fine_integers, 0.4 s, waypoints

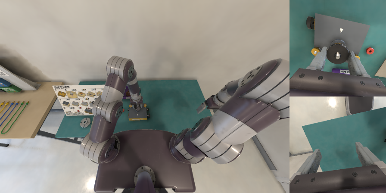R 266 -393 305, 0 0 -100, 0 100 0, 94. L 396 62 119, 0 0 -100, -3 100 0, 57. Base. Head 0 57. Camera 12 -2 865, 54 0 -84, 0 -100 0
26643,-39285,30493,-12,31371,42,9400,39593,6164,11851,-533,31406,-41,5707,0,0,0,-16,9949

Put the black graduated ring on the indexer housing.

26664,-39306,30479,-13,31374,43,9400,39588,6184,9627,-533,31393,-61,5135,11,-16,-1,-16,9949
